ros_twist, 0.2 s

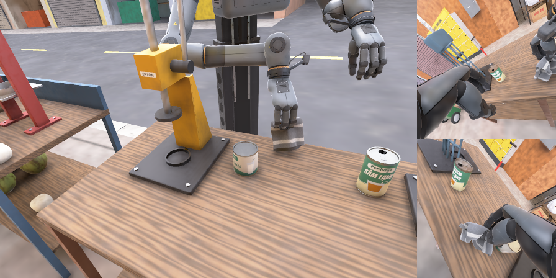R 504 -109 120, -13 4 -99, 94 -31 -13, 0, tips 17 46 123, 25 62 123, 6 57 125, -13 56 121. L 509 129 233, 12 -5 -99, -93 33 -13, 40, tips 17 -18 124, 26 -75 125, 6 -75 125, -15 -75 121. Camera 1048 -492 502, -81 20 -55, 30 95 -10

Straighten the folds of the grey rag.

right_twist: {linear: {x: 0.000, y: 0.000, z: 0.000}, angular: {x: 0.00, y: 0.00, z: 0.00}}
right_gripper: {position: 0.000}
right_thumb: {thumb_x: 0.000, thumb_y: 0.000, thumb_z: 0.000}
right_index: {index_x: 0.000, index_y: 0.000, index_z: 0.000}
right_middle: {middle_x: 0.000, middle_y: 0.000, middle_z: 0.000}
right_ring: {ring_x: 0.000, ring_y: 0.000, ring_z: 0.000}
left_twist: {linear: {x: 0.000, y: 0.000, z: 0.000}, angular: {x: 0.00, y: 0.00, z: 0.00}}
left_gripper: {position: 0.040}
left_thumb: {thumb_x: 0.000, thumb_y: 0.000, thumb_z: 0.000}
left_index: {index_x: 0.000, index_y: 0.000, index_z: 0.000}
left_middle: {middle_x: 0.000, middle_y: 0.000, middle_z: 0.000}
left_ring: {ring_x: 0.000, ring_y: 0.000, ring_z: 0.000}
